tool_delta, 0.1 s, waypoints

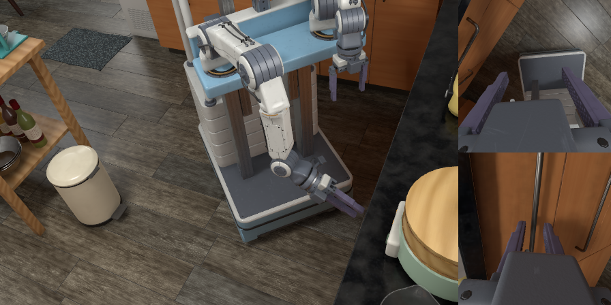R 177 1113 738, 75 54 -38, -48 84 25, 26. L 202 944 1046, 0 100 0, -95 0 -31, 80. Camera 1889, -12 74 67, 99 16 0

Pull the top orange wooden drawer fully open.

R503501542500500499500 L500500500
